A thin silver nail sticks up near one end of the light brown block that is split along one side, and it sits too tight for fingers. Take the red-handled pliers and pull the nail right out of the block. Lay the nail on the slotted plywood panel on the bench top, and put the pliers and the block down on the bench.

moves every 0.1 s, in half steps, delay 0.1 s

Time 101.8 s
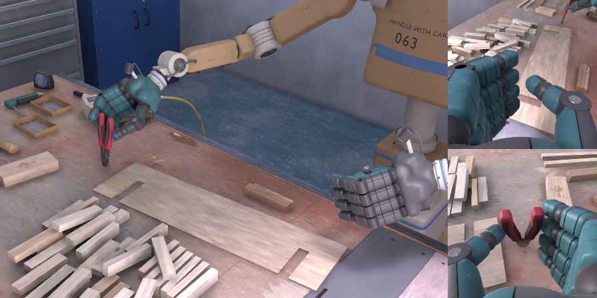C530 R424690604437552442432500574054t500459680i543539683m514539683r486539683l457539683e537650687 L567664490411539522524500597009t500519681i543484684m514484684r486484684l457484684e683662532

Re499488479 Le489482504
Re499488479 Le488482502
hold
Re498492482 Le489488499
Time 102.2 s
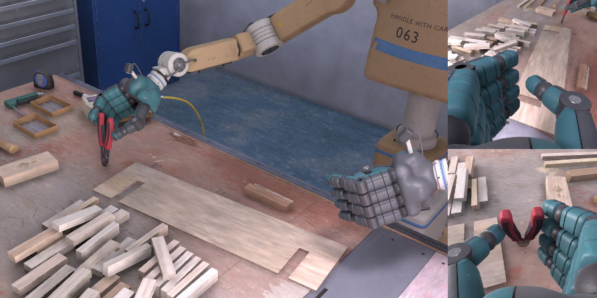C530 R424690604437552442433500574054t500459680i543539683m514539683r486539683l457539683e537647686 L567664491411539522524500597009t500519681i543484684m514484684r486484684l457484684e683659533

R504492501
R504490501
hold
hold
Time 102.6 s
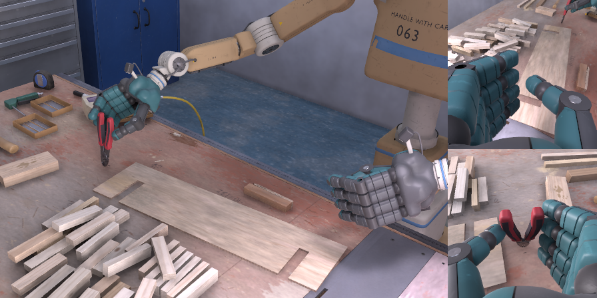C530 R424690604437552442433500574054t500459680i543539683m514539683r486539683l457539683e537646685 L567664490411539522524499597009t500519681i543484684m514484684r486484684l457484684e683658533

hold
R503496501497504505500
R503500503494506506500
R508502506495504504500
R509498508497502505500
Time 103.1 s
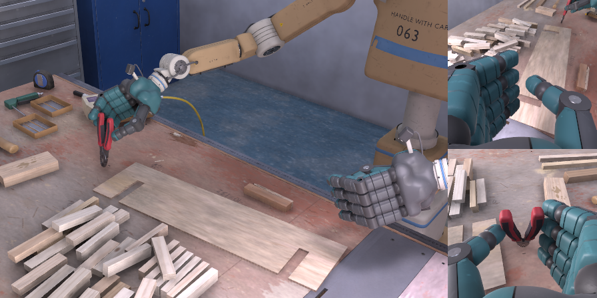C530 R424691605434549443434500575054t500459680i543539683m514539683r486539683l457539683e539648685 L567664490411539522524500597009t500519681i543484684m514484684r486484684l457484684e683658533

R513496508
R516498509
R513498508498502501500
R515496508
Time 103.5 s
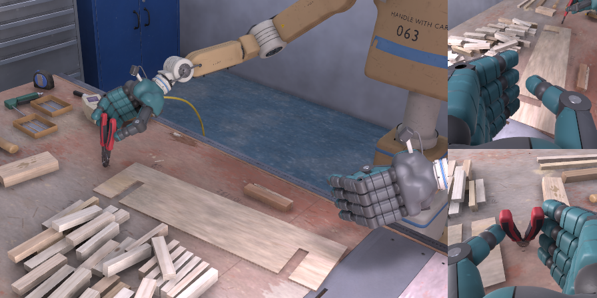C530 R425692606433547443435500576054t500459680i543539683m514539683r486539683l457539683e540649688 L567664491411539522524500597009t500519681i543484684m514484684r486484684l457484684e683658533

R519496513
R522494516
R523494518
R524492515
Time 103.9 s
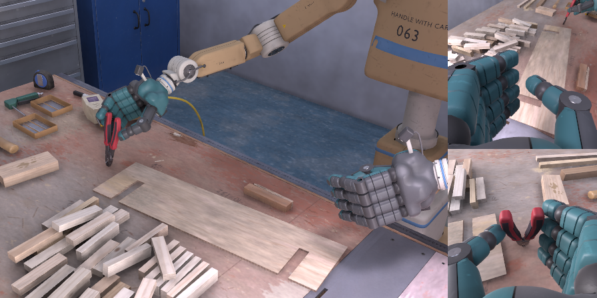C530 R428692609432547443436500577054t500459680i543539683m514539683r486539683l457539683e543650692 L567664490411539522524500597009t500519681i543484684m514484684r486484684l457484684e683658533

R524492515
R524492515
R523494518
R523496518500502500500
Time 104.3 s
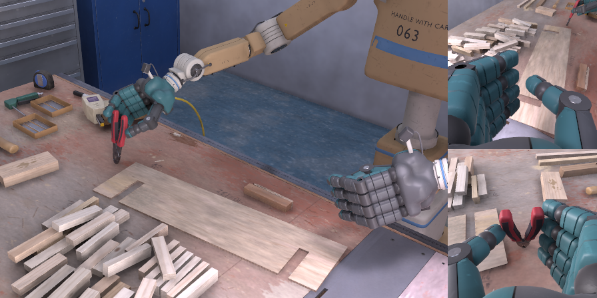C530 R433692612432547443436500577054t500459680i543539683m514539683r486539683l457539683e545650699 L567664490411539522524500597009t500519681i543484684m514484684r486484684l457484684e683658533

R524494515
R525494513
R524496515
R522496516
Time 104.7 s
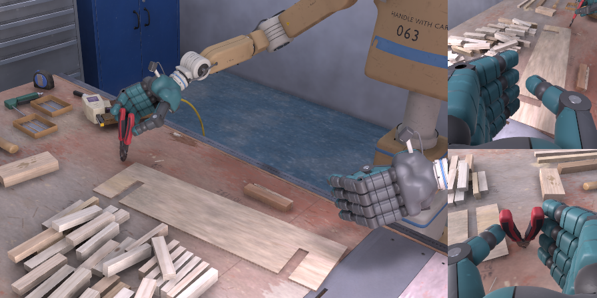C530 R437692616432547444436500577054t500459680i543539683m514539683r486539683l457539683e548650704 L567664491411539522524500597009t500519681i543484684m514484684r486484684l457484684e683658533

R520494516502500499500
R520494516
R525496517
R525496517
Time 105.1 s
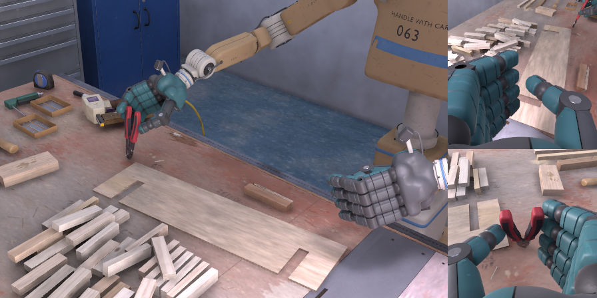C530 R441692619432548444437500577054t500459680i543539683m514539683r486539683l457539683e550649709 L567664491411539522524500597009t500519681i543484684m514484684r486484684l457484684e683658533

R522496516
R522496514
L502496499
R507496502
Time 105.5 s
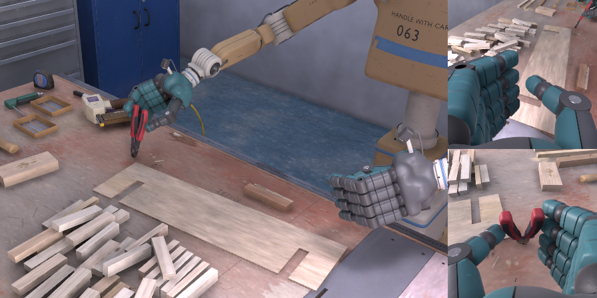C530 R446692623432548444437500577054t500459680i543539683m514539683r486539683l457539683e553647714 L567664491411539522524500597009t500519681i543484684m514484684r486484684l457484684e683658533

hold
hold
R500496500
R497494497
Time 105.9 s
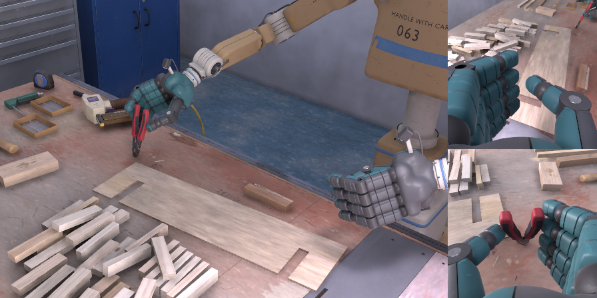C530 R446692623432547444436500577054t500459680i543539683m514539683r486539683l457539683e553647715 L567664490411539522524500597009t500519681i543484684m514484684r486484684l457484684e683658533

R496492495501500497500
R496488495503502497500
R496486495505500496500m500487496
R498484494504500494500
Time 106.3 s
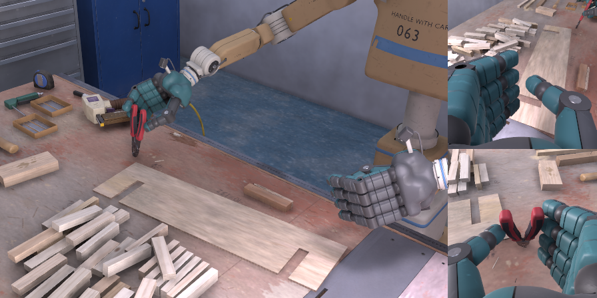C530 R444692622433550445437500578054t500459680i543539683m514539683r486539683l457539683e551647713 L567664490411539522524500597009t500519681i543484684m514484684r486484684l457484684e683658533

R501488497506500494500
R502490499506500494500
hold
hold
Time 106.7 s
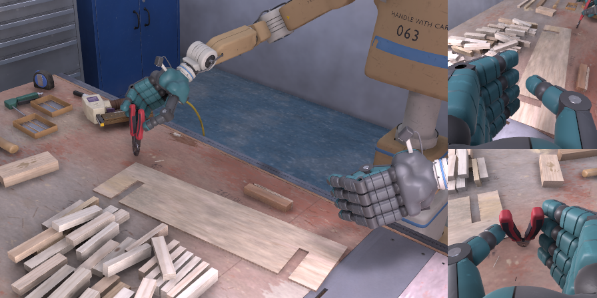C530 R443691621436555447437500577054t500459680i543539683m514539683r486539683l457539683e548645712 L567664490411539522524500597009t500519681i543484684m514484684r486484684l457484684e683658533

hold
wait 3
R504492499
hold
hold
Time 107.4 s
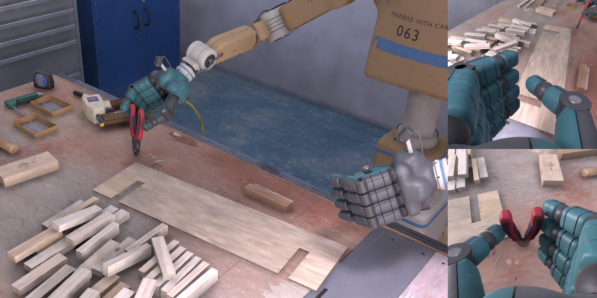C530 R443691621436555447437500577054t500459680i543539683m514539683r486539683l457539683e548645712 L567664490411539522524500597009t500519681i543484684m514484684r486484684l457484684e683658533

R504494501
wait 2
R504498501
R504500501
R504500501
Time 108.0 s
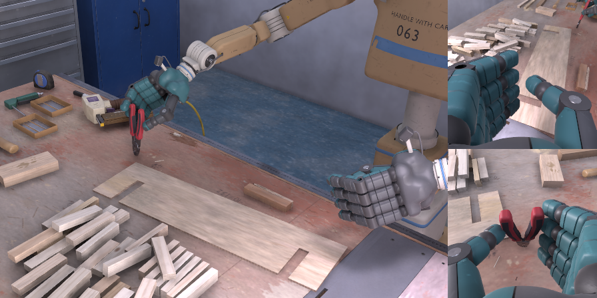C530 R444691621436555447437500577054t500459680i543539683m514539683r486539683l457539683e548645712 L567664490411539522524500597009t500519681i543484684m514484684r486484684l457484684e683658533

R505498503
hold
hold
hold
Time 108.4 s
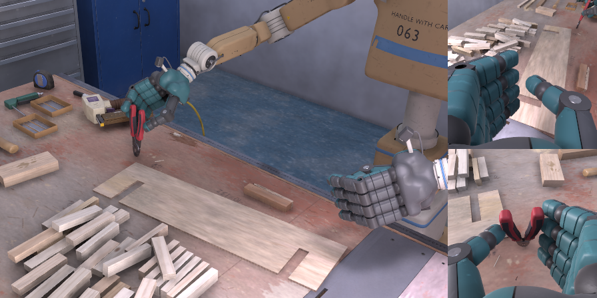C530 R444691621435555447437500577054t500459680i543539683m514539683r486539683l457539683e549645712 L567664490411539522524500597009t500519681i543484684m514484684r486484684l457484684e683658533

hold
R505496503
R508496504
R506496504
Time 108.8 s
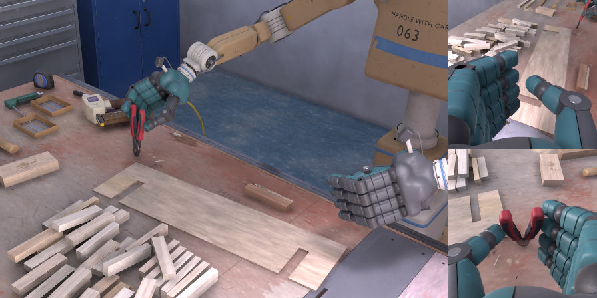C530 R444691621435555447437500577054t500459680i543539683m514539683r486539683l457539683e549645712 L567664490411539522524500597009t500519681i543484684m514484684r486484684l457484684e683658533

R505496503
hold
hold
hold
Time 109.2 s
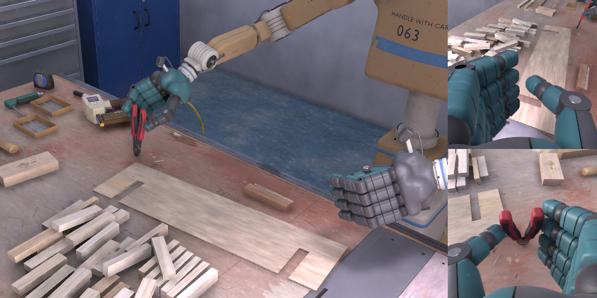C530 R445691622435555447437500577054t500459680i543539683m514539683r486539683l457539683e549645713 L567664490411539522524500597009t500519681i543484684m514484684r486484684l457484684e683658533

R504496501
R505496503
R508496504
hold
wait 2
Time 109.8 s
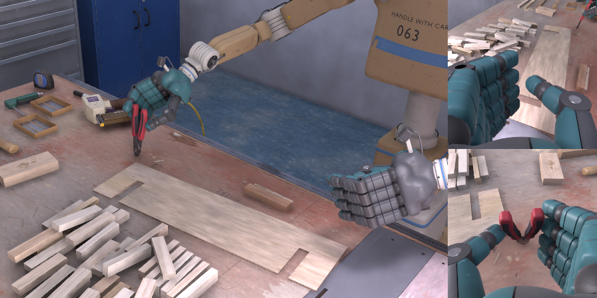C530 R445691622435555447437500577054t500459680i543539683m514539683r486539683l457539683e549645713 L567664490411539522524500597009t500519681i543484684m514484684r486484684l457484684e683658533

R502492499
R499490498
R497488497
R496486495
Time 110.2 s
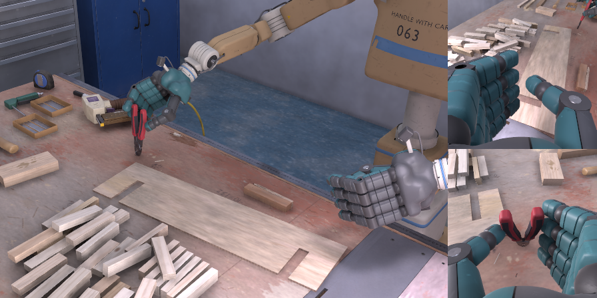C530 R445691622436555447437500578054t500459680i543539683m514539683r486539683l457539683e549645713 L567664490411539522524500597009t500519681i543484684m514484684r486484684l457484684e683658533

R493488492
R492490490
R497494492
hold
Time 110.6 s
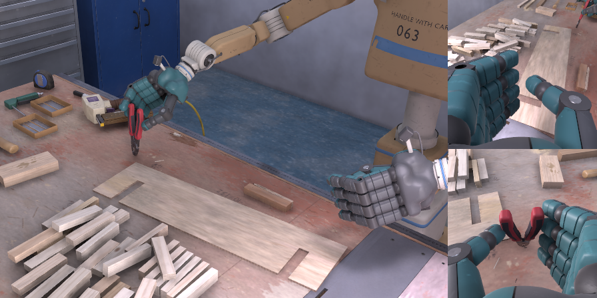C530 R443690620436555447437500577054t500459680i543539683m514539683r486539683l457539683e548645711 L567664490411539522524500597009t500519681i543484684m514484684r486484684l457484684e683658533

R503494503
hold
hold
R501494504
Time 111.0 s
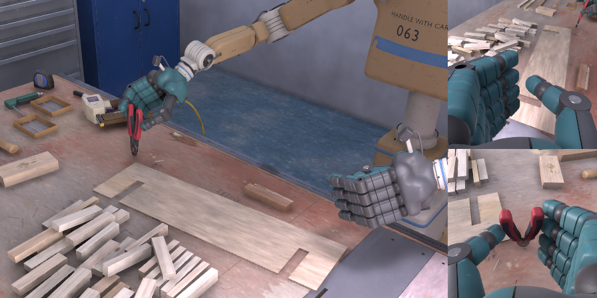C530 R442690620436555447437500577054t500459680i543539683m514539683r486539683l457539683e547645710 L567664490411539522524500597009t500519681i543484684m514484684r486484684l457484684e683658533

R500494506
R499496509
R501496508
R504496505
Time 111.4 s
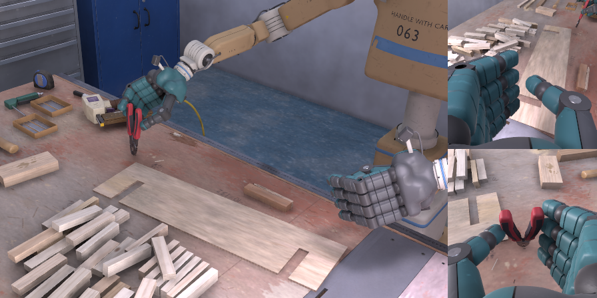C530 R442690621436555447437500577054t500459680i543539683m514539683r486539683l457539683e547645711 L567664490411539522524500597009t500519681i543484684m514484684r486484684l457484684e683658533

R505496503
R504496501
hold
hold
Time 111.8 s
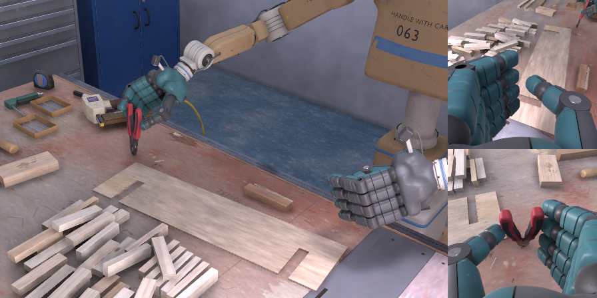C530 R442691622436555447437500577054t500459680i543539683m514539683r486539683l457539683e547645711 L567664490411539522524500597009t500519681i543484684m514484684r486484684l457484684e683658533

R504496501
R504498501
R504498501
R504498501
hold
